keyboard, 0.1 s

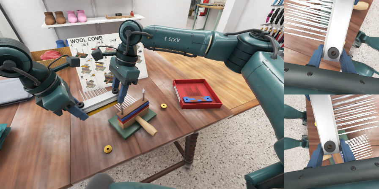R -87 298 339, -28 94 -19, -57 -1 82, 40. L -190 301 268, 28 94 19, 57 0 -82, 40. Base. Camera 488, 0 65 76, 100 0 0

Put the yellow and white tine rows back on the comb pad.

R> d17 w13 q2 x10 L> d19 f1 w10 q2 x10
